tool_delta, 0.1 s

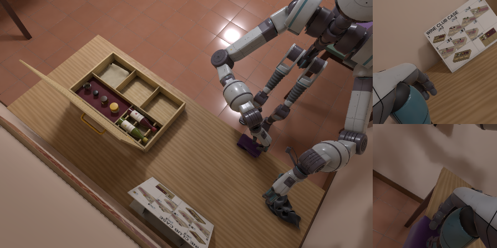R 533 1337 468, -1 100 -2, 76 0 -65, 16, tips 21 40 153, 30 76 155, 6 76 154. L 508 1172 179, -5 100 -6, 65 8 75, 75, tips 21 -10 153, 30 -105 155, 5 -106 154. Base. Camera 2197, 7 91 40, 100 -8 0

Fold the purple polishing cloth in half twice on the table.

R499497499499503496508t500494500i500506500m500506500 L500500500500500500501t500500500i500500500m500500500 B500500500
